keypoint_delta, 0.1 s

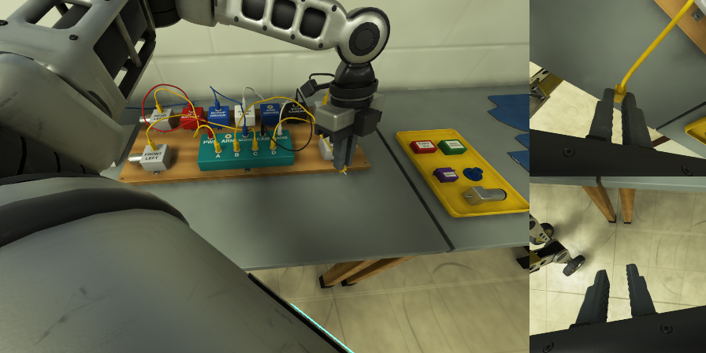R 509 248 -38, -11 95 28, 93 0 37, 21. L 158 302 264, 14 96 -24, 87 0 50, 11. Base. Head 35 53. Camera 449, 0 80 60, 100 0 0

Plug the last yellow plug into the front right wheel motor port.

R500500500 L512454493471507527489507538 B500500500 E500500
